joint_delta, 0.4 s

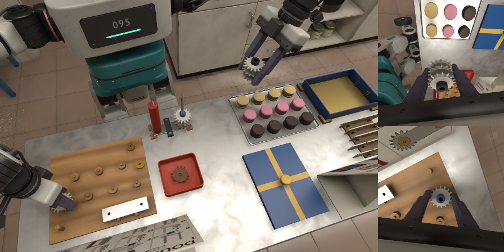R joints 101 58 -103 99 -85 86 -99, 472 -318 908, 0 0 -100, -65 -76 0, 56. L joints -23 109 41 107 132 -87 125, 381 298 1083, 4 -42 -91, 100 8 0, 56. Torso joints 330. Base. Camera 741 -61 1573, -46 22 -86, 40 92 2

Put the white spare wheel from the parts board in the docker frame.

R517501514497520526497491 L500500500500500500500491 B500500500
